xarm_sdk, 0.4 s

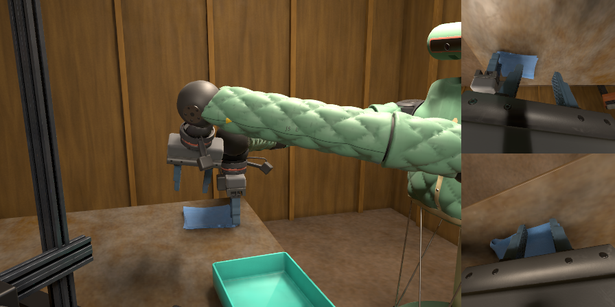R 869 148 845, 0 1 -100, 13 99 1, 39. L 993 267 977, 7 -44 -90, 98 -13 14, 50. Camera 1083 1115 1240, -20 -95 -22, -98 21 -2
right.set_servo_cartesian([869.4, 148.3, 845.1, 179.7, -0.1, 172.7])
right.set_gripper_position(302)
left.set_servo_cartesian([992.7, 267.2, 977.4, 171.2, 24.9, 78.7])
left.set_gripper_position(389)

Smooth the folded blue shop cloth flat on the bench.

right.set_servo_cartesian([865.1, 129.6, 892.1, 174.8, -0.2, 172.3])
right.set_gripper_position(443)
left.set_servo_cartesian([993.5, 267.2, 976.9, 171.2, 24.9, 78.7])
